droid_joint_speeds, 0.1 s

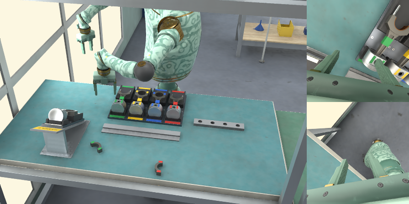R joints 88 40 -94 97 115 -99 -42, 480 -193 161, -1 0 -100, -77 -64 0, 50. L joints 72 57 -82 116 105 -102 -4, 401 257 125, 1 -1 -100, -100 8 -1, 88. Torso joints 398. Base. Camera 443 1848 1152, -15 -81 -57, -98 18 1

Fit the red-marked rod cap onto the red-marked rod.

[0.00, 0.00, 0.00, -0.01, 0.00, 0.00, -0.01, 0.54, -0.15, 0.69, 0.08, 0.18, -0.05, 0.24, -0.03, 0.20, 0.000, 0.000, 0.000, 0.00]
